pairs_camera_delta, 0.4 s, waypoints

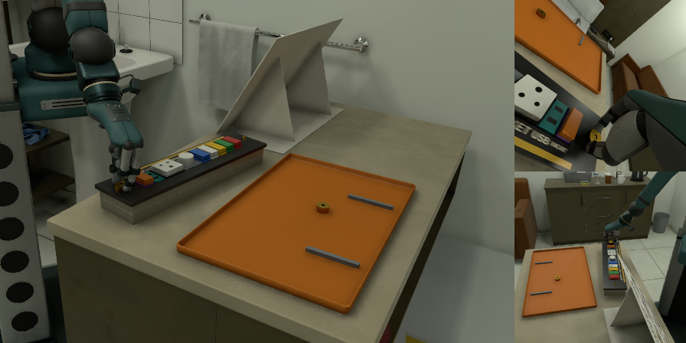R -235 17 894, -15 93 33, 63 34 -69, 7, tips 14 31 124, 16 63 125, 6 44 63. Base. Camera 475, 6 -90 -43

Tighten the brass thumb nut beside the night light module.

position x=-1 y=-1 z=-1 rotation rx=+1.2 ry=+5.1 rz=-0.3 grip=-7 thumb thumb_x=+7 thumb_y=+32 thumb_z=-14 index index_x=+5 index_y=-32 index_z=-15 middle middle_x=+0 middle_y=+1 middle_z=-1 | base forward=+0 left=+0 turn_left=+0.0
